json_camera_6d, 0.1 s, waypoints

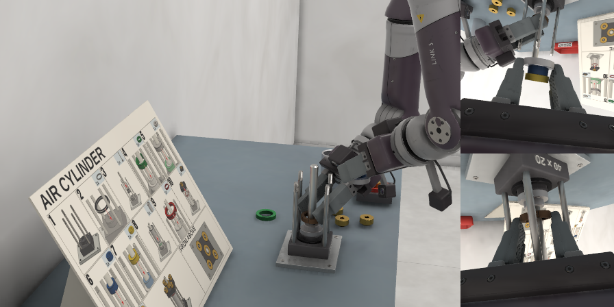R 142 96 1320, -70 68 -21, 53 30 -79, 38. L 199 25 1192, -43 29 85, -85 18 -49, 37. Base. Camera 633, 1 -94 -35
{"right": {"position": [0.142, 0.096, 1.320], "rotation": [0.480, 0.664, 0.574, 0.529, 0.302, -0.793], "gripper": 0.038}, "left": {"position": [0.199, 0.025, 1.192], "rotation": [0.299, 0.939, -0.169, -0.850, 0.182, -0.494], "gripper": 0.037}, "base": [0.000, 0.000, 0.000]}

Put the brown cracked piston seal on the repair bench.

{"right": {"position": [0.142, 0.067, 1.309], "rotation": [0.478, 0.671, 0.566, 0.522, 0.301, -0.798], "gripper": 0.028}, "left": {"position": [0.199, 0.024, 1.193], "rotation": [0.301, 0.939, -0.166, -0.846, 0.182, -0.501], "gripper": 0.000}, "base": [0.000, 0.000, 0.000]}
